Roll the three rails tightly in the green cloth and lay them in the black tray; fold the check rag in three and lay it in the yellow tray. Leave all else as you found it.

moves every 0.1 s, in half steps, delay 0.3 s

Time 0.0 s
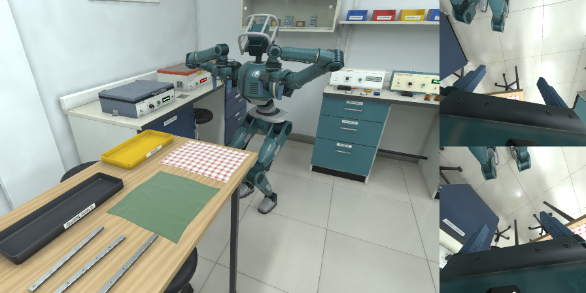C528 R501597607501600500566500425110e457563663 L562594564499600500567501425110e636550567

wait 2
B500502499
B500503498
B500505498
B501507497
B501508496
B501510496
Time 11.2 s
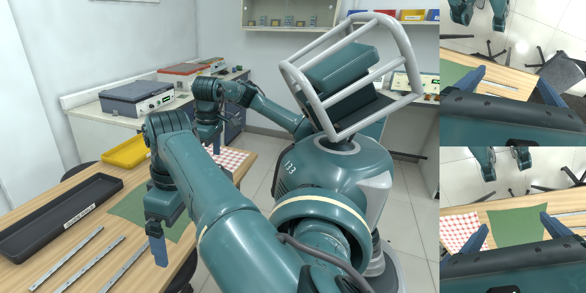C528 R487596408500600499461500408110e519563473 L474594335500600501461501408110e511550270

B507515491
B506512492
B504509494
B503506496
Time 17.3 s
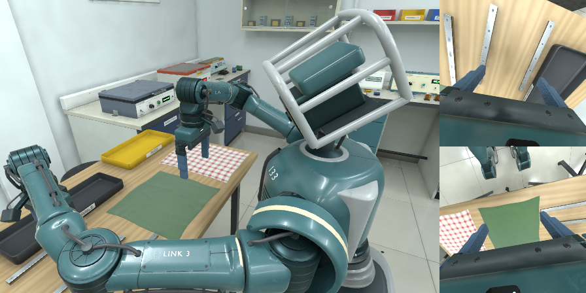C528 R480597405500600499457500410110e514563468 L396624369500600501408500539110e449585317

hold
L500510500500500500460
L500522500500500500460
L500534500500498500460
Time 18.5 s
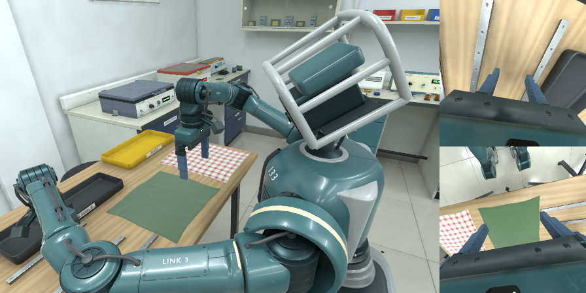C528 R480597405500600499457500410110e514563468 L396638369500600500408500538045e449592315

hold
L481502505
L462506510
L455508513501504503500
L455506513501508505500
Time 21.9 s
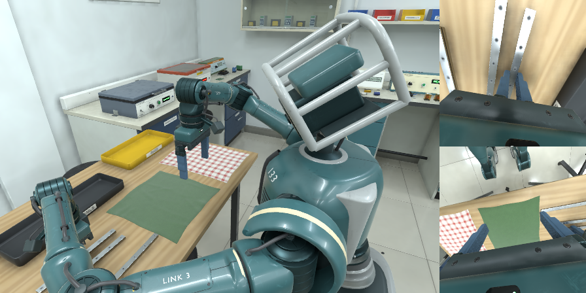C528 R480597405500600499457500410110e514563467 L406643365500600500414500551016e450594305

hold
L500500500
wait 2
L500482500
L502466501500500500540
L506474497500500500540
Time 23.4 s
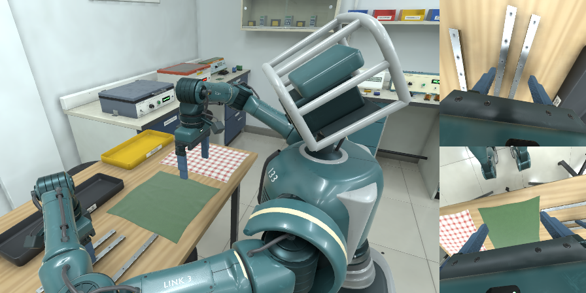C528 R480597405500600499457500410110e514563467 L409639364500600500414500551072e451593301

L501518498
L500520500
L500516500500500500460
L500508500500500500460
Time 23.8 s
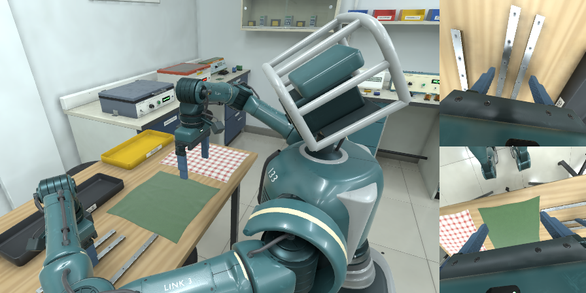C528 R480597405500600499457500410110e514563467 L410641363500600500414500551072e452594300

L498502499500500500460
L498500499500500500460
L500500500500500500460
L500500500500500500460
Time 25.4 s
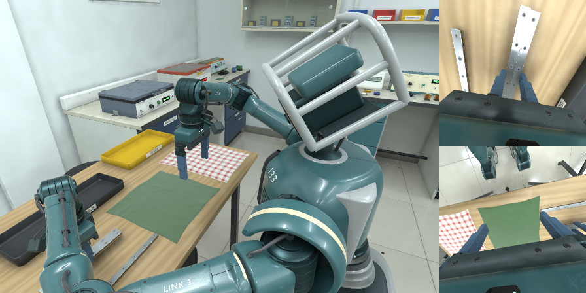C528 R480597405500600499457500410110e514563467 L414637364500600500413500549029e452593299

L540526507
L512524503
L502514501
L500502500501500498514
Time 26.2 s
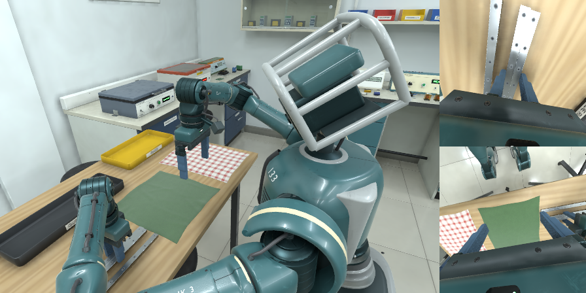C528 R480597405500600499457500410110e514563467 L428643366500600500411499545039e454595295

hold
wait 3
L500484500
L501468498501500498540
L506476497500500500540
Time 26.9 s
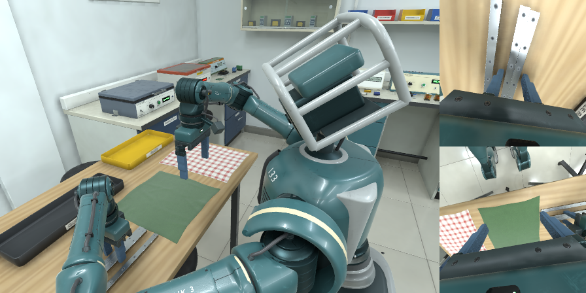C528 R480597405500600499457500410110e514563467 L428643366499600500411499545038e454595295

L513494494500500500540
L513502494500500500538
L509502496
L508502498
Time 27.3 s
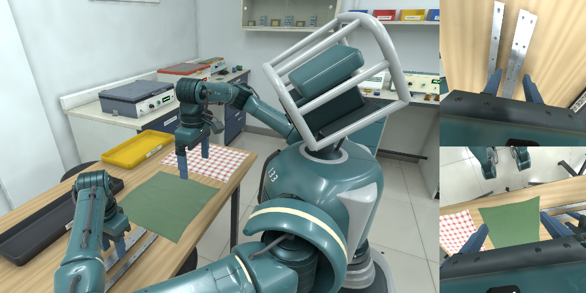C528 R480597405500600499457500410110e514563467 L429638366499600500411500545054e454593294

L509500496
L508500495500502500500
L506502497
L504512498
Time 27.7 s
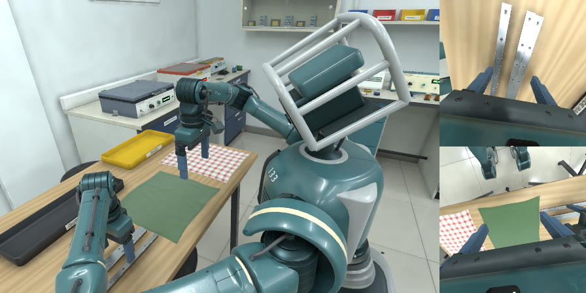C528 R480597405500600499457500410110e514563467 L432639365499600500411499545087e454593293

L501520498
L500520500
L499514502500500500460
L500508500500500500460
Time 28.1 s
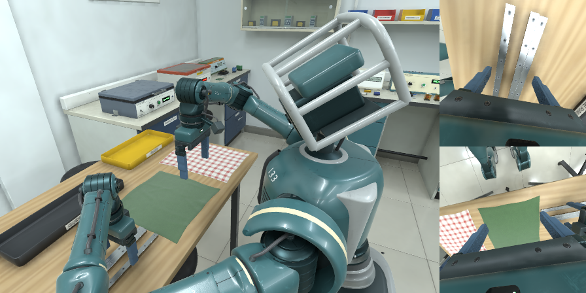C528 R480597405500600499457500410110e514563467 L433641364500600500411500546087e455594292

L499504497500500500460
L499500497500500500460
L500500500500500500460
L500500500500500500460
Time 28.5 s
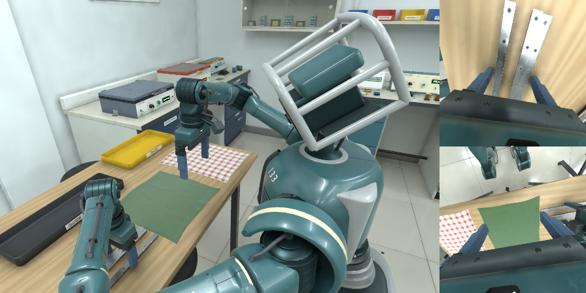C528 R480597405500600499457500410110e514563467 L433643364500600500411500546071e455595292

L500500500500500500460
L500500500500500500460
L500500500500500500460
L500500500500500500460
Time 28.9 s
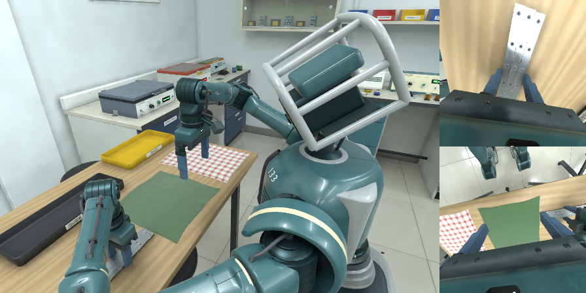C528 R480597405500600499457500410110e514563467 L433643364499600500411499546044e455595292

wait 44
R501504526500508500500e521486519 L500476500
R503508555500516500500e544474540 L501454505
R505510577500522500500e555482553 L507448535500500500500
R505514594500526500500e556500559 L513460561
R503516602500530500500e555514560 L517476582
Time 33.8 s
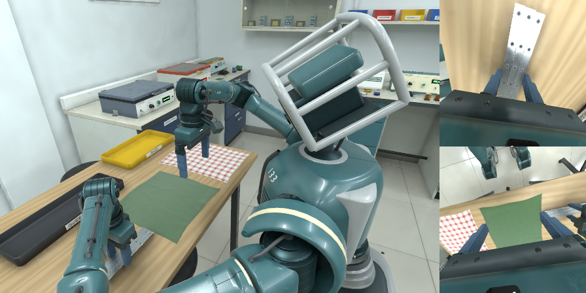C528 R480598413500600500450500414110e519560472 L433637365500600500411500546044e455594292

R506514601500530500500e554520555 L518486592
R507514599500528500500e554522550 L520494596
R504516600500530500500e553524545 L520494596
R500516598500532500500e547520535 L520494596
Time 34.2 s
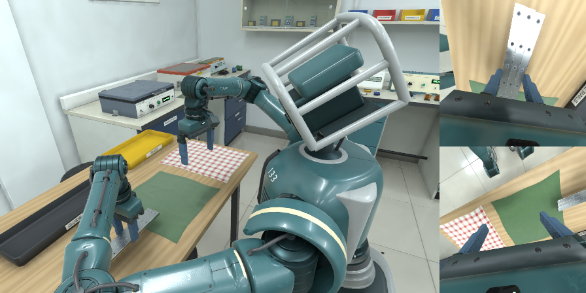C528 R481601432500600499434500425110e531562485 L436634381500600499411500546044e450591308

R494518594502534501460 L520494596
R484520579502534501460 L520494596e507490590
R475524562500536500460 L519492595e514484587
R465526544500536500460 L519494595
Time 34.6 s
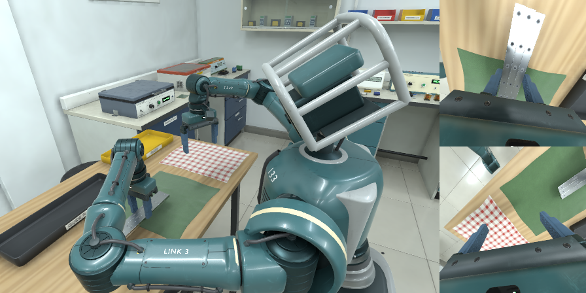C528 R481605454500600499418499443107e542567493 L440634402500600499411500546044e448591328

R460528532502536501460 L519500590
R457526526502536501460 L515520569
R456526523500536500460 L508540542
R454526524500536500468 L502542520501500498500
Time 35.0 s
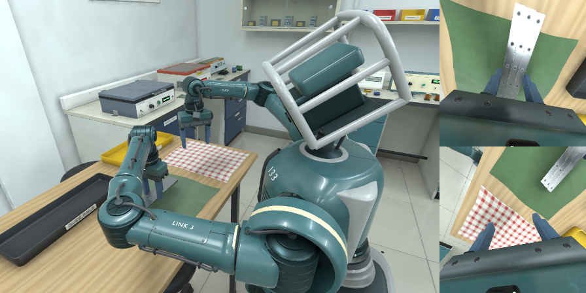C528 R473611465500600499405500468071e541570494 L444634423500600499411500546044e453589349

R454526524502536501500 L500530504
R456526523502536501500 L500512500
R456526523502536501500 L499500497502500501514
R455526525500536500500 L499498497500500500509
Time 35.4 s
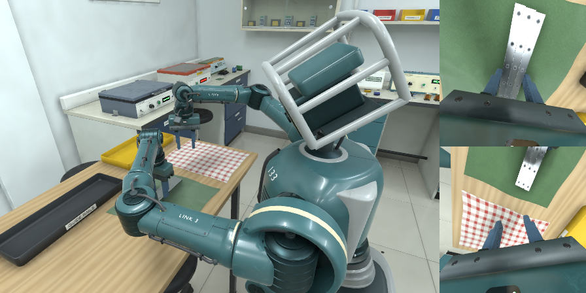C528 R462618471501600500400501500031e534572491 L446643429500600500411500546044e455593354

R455526525499536502500 L499498497
R455528525501536503500
R456526523502534501500
R464520518500528500500 L500500500
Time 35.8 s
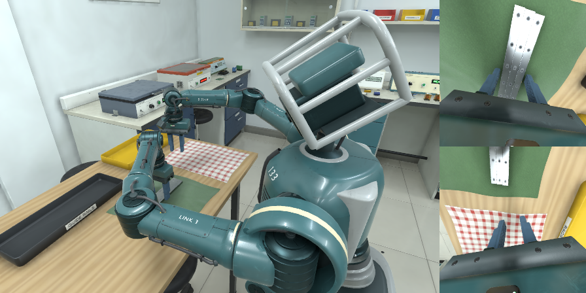C528 R452624477500600499404501528030e527575486 L446642429500600500411500546053e455593354

R476514514500520500500
R489506507502510501500
hold
hold
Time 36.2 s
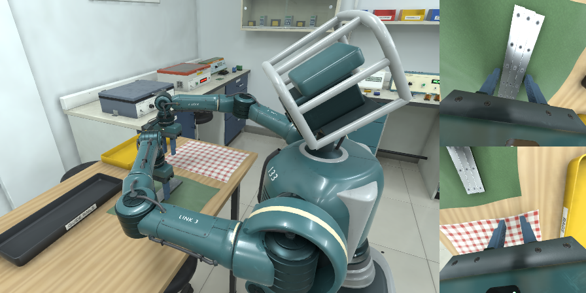C528 R446628480501600499411501545030e520577481 L446642429500600500411500546053e455593354

hold
R491504492 L494480499500500500477
R482510483 L483464497502500501500
R475516471 L452472490503500499500
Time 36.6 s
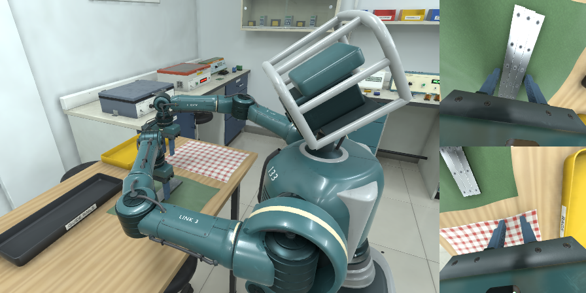C528 R446628480501600500411500546030e520577481 L446642429500600500411500546053e455593354

R470520464 L423488485504500498500
R465522461 L408496483505500499500
R463522460 L408498483505500499500
R465522461499500502500 L412498483505500499500
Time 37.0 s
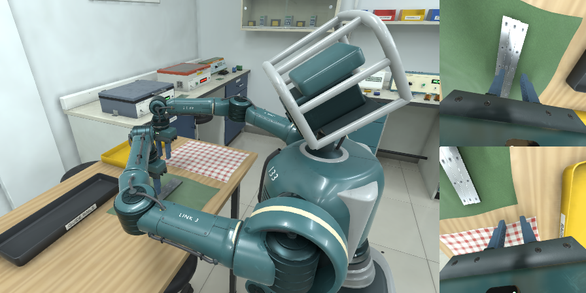C528 R440632473501600500411501546030e515579476 L433637427501600502411500546030e455590354

R469520466 L416500485
R479514473 L430500489503500499500
R485510482 L450500491
R492504490 L473498495501500503500
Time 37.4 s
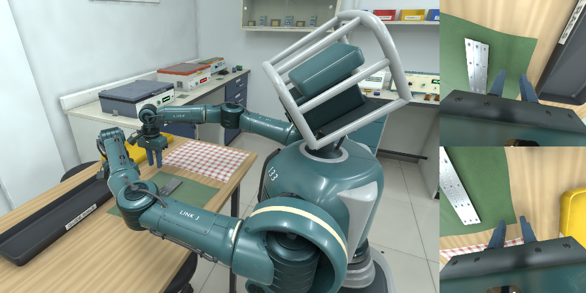C528 R433636466500600500411500546030e508582466 L416636423503600505411500546030e457589359

L491500499501500503500
hold
R499500502
hold
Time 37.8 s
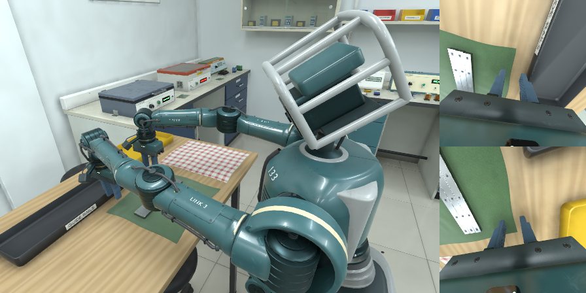C528 R431637463500600500411500546030e506583463 L409636422503600506411500546030e462587367

hold
R505516496 L506516497
R510532494 L513530494
R509538496 L512534491
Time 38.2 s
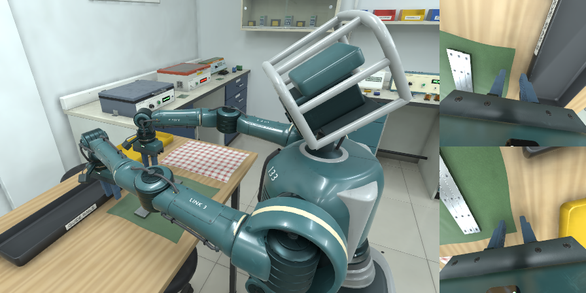C528 R431637464500600500411500546030e506583463 L409636422503600506411500546030e462587367

R506532497 L512530495
R505524499 L505524499
R504516498 L501518498
R504516498 L504512498e494500490
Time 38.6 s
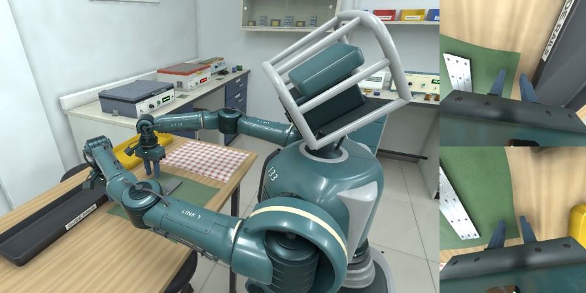C528 R433644463500600500411500546030e507586466 L412643421503600506411500546030e456592358

R506516497501500498487 L506512497500500500488
R506516497 L505512496
R503516499
R500516500 L498512499
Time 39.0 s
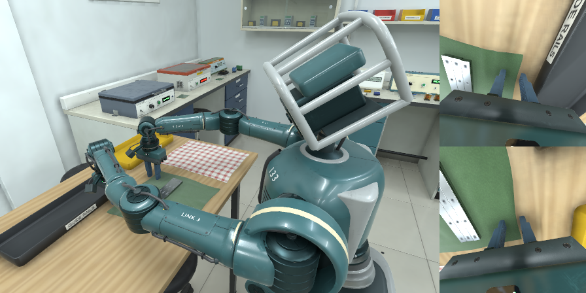C528 R434645462500600500411500546025e508587467 L413644420502600506411499546024e455593356

R500516500501500503500
R502514501506500510500e519492527 L500510500506500510500
R504512500509500519494 L501508498511500520492
R508514498511500520500 L505508496511500520500
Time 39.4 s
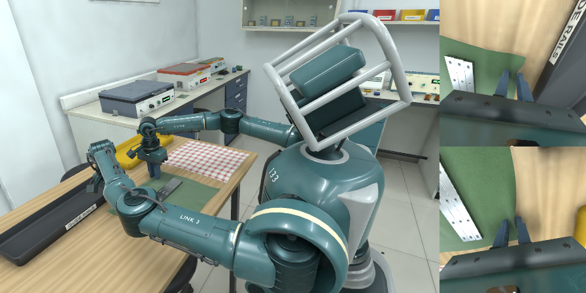C528 R434645462498600501411498546017e509587469 L413644420501600507411498546018e455593354

R508514498509500519494 L508510495509500517483
R506516497506500510495 L505510496506500510500
R503516499 L501510498
hold
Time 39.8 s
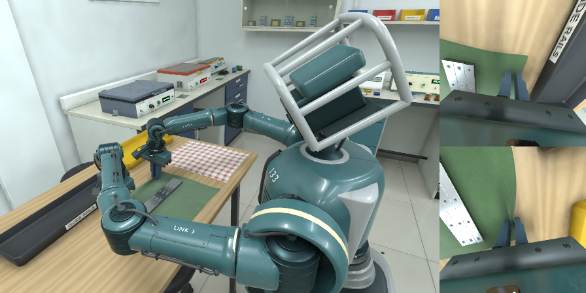C528 R436644461483598508413481545003e516583477 L415644419487598515413481545000e451594342

hold
L498502499
L497494501498500499533
L491490504496500495500
L486486508494500490500
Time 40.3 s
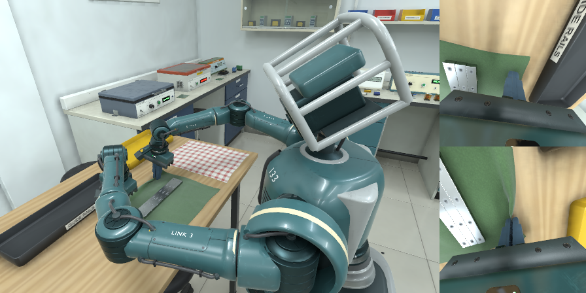C528 R436644461482598509413480545003e516583478 L415644419486598515413481545000e450594340

L480484511493500484500
L476482514491500481500
L478484513491500483500
L488490509494500490500
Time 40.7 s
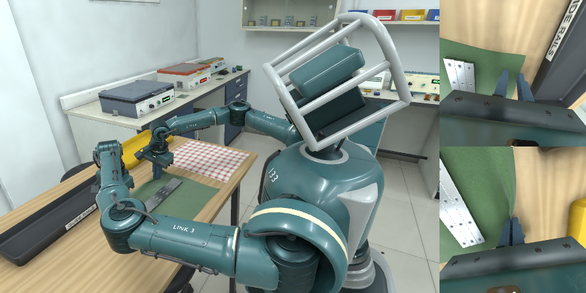C528 R436644461483598509413480545003e516583478 L412641420493599511412489545028e452592348

L494496503496500495500
hold
hold
L498502499
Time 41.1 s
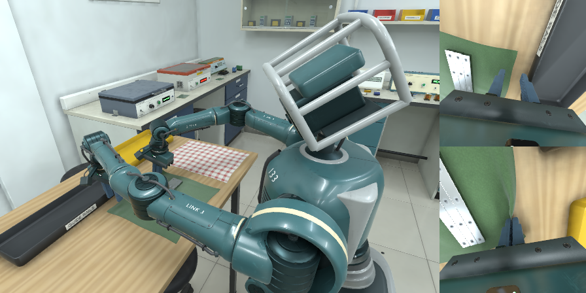C528 R436644461483598509413480545003e516583478 L410638422503600506411500546033e460588365

hold
hold
hold
hold
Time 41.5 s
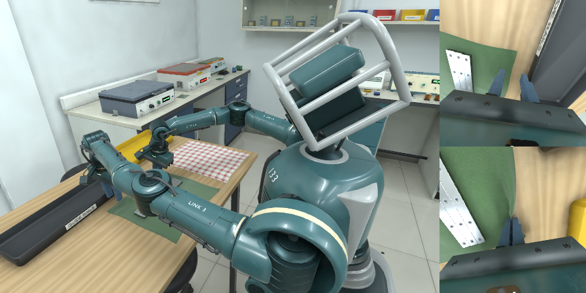C528 R436644461483598509413480545003e516583478 L410638422503600506411500546033e460588364

L498502503
L498504503
hold
hold
hold
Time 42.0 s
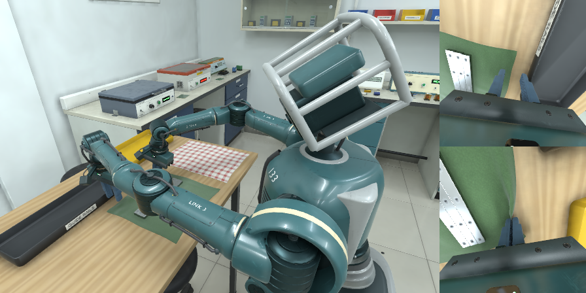C528 R436644461482598509413480545003e516583478 L410638422503600506411500546033e461588366

L504514498
L513524494
L514528492
L509524496
L504522498
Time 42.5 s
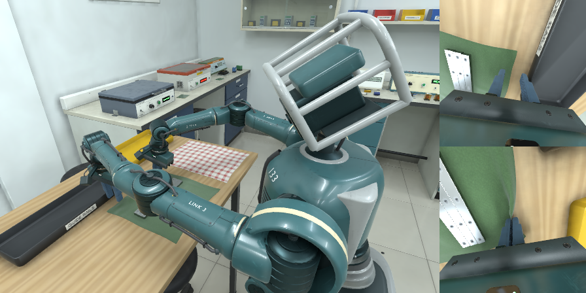C528 R436644461482598509413480545003e516583478 L410640421503600506411500546033e458590360

L503516499
L504512498
L506512497501500498488
hold
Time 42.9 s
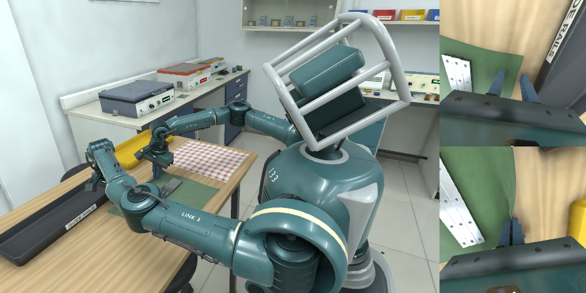C528 R436644461482598509413480545003e516583478 L412644420502600506411499546033e456593357

L500512500
L500512500500500500497
L500512500499500502490
L501510498505500512500
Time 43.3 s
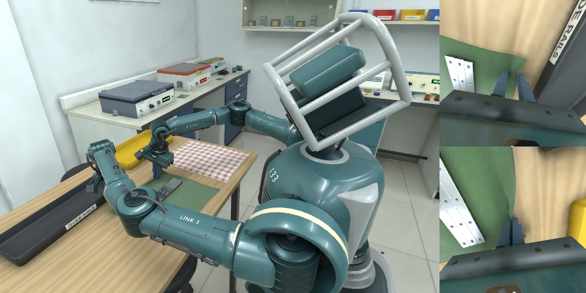C528 R436644461482598509413480545003e516583478 L414644420503600507411500546021e455593355

L502508497511500520500e474506434
L506508494511500520500e480504432
L508510495509500517495e487504448
L506510497506500510495
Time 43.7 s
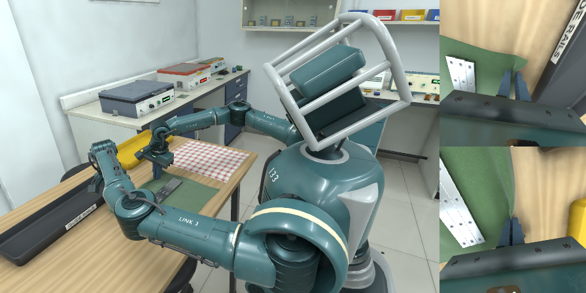C528 R436644461482598509413480545003e516583478 L414644420494599511412490546011e452594347

L503510499
hold
hold
hold
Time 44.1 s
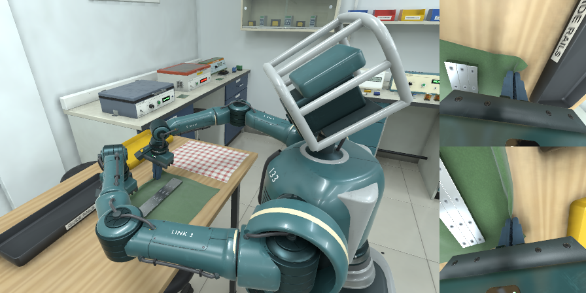C528 R436644461482598509413480545003e516583478 L416644419486598515413480545003e450594340

R516504493 L514498492498500499500
R531488486 L527484486
R543468481 L537468480497498501500
R549452476 L545460478495498501500
R556458472 L550466474
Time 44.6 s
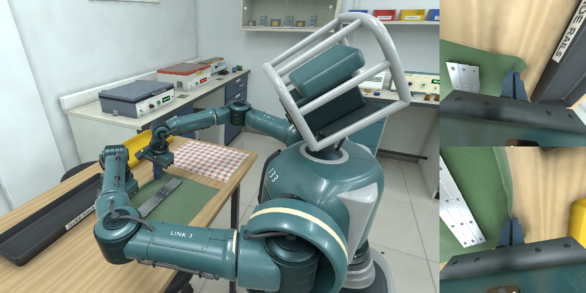C528 R438644460483598509413481545003e518582480 L418643418486598515413480545003e450593337

R561470471 L555476474496500500500
R565488469 L555494474495500501500
R564504470 L552506475495500501500e498496476
R553522473498500499500 L545520478e498500483
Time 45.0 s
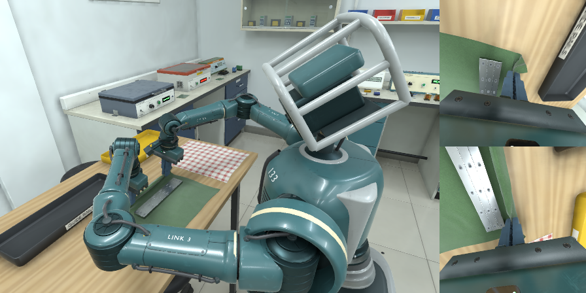C528 R449635454483598509413480545003e526576485 L428635412484598512413480545003e449590331

R540532479 L536528482497498501500
R529532487 L526528487
R518522492 L517520491
R509512496 L510512494498500499500
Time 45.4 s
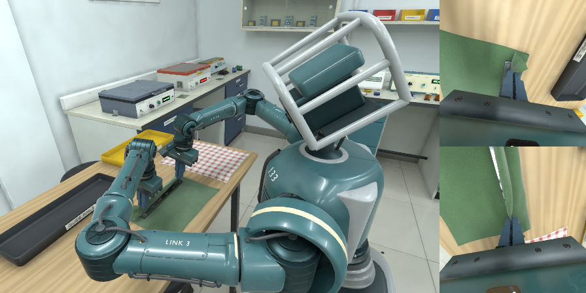C528 R462637448482598508413480545003e531576489 L439637407483598509413480545003e448590326

R504504498500500500513 L504504498498500499513
hold
R500498500 L500498500
hold
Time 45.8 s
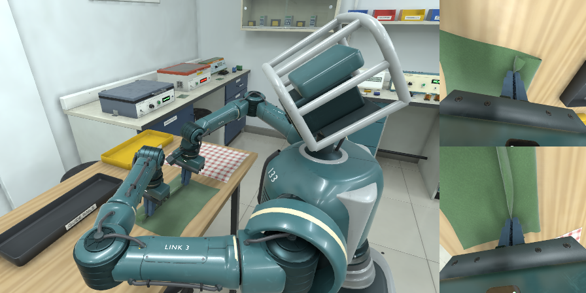C528 R465641446483598508413481545004e531578490 L442641406483598508413481545005e448591326

hold
hold
hold
hold
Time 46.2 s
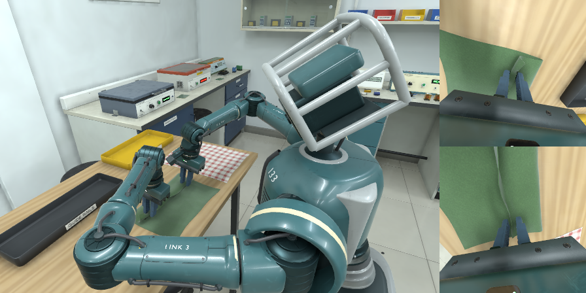C528 R466640446483598508413481545016e531577490 L442641406483598508413481545016e448591326

L501500498
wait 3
R518488492500500500514e508488502 L519486491500500500514
R539478481499500497500e514478504 L543476479
R562480469498500492500 L565478469497500494500
R578488462492500486500 L581490462493500484500
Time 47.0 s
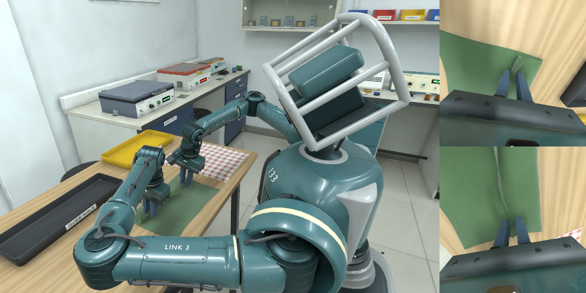C528 R467640446483598508413481545016e532576490 L444640405483598508413481545021e448591325

R583494461491500483500 L590496458491502481500
R583498461492500482500 L588498457491500481500
R568500468494500483500e505500503 L570500464493500484500e500498493
R548500477494500487500e507496504 L551500477493500489500
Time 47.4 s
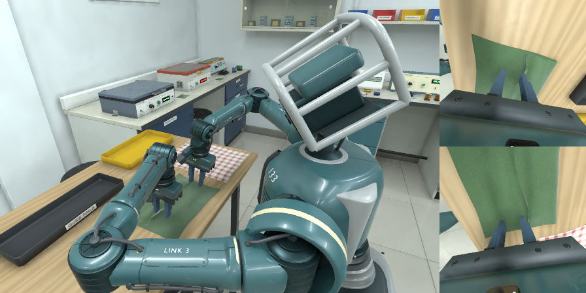C528 R480636439489599505412488545030e536574492 L458636398490599505412488545030e448590321

R525500489 L528500488
L509500496499500497500
R500500500
hold
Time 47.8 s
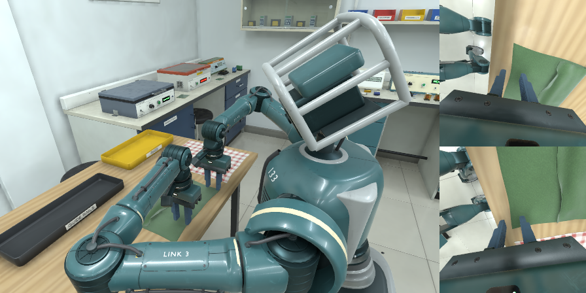C528 R494636433500600500411500546030e538573493 L472636391499600500411499546030e448590320

R500504500 L499504502
R494516503 L492516505
R487530506 L483530509
R487534506 L483534509
